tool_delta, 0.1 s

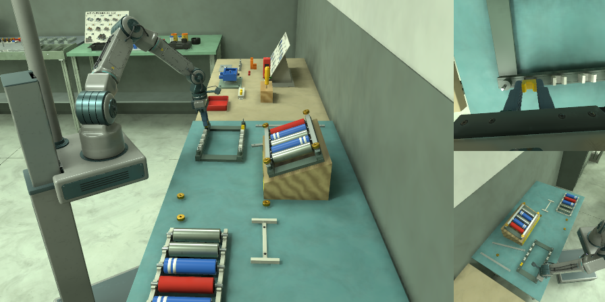R -118 728 1713, 15 99 -1, -8 0 -100, 23. Base. Camera 1637, -1 46 89, 100 3 0

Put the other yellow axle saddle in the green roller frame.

R499501503500500500491 B500500500
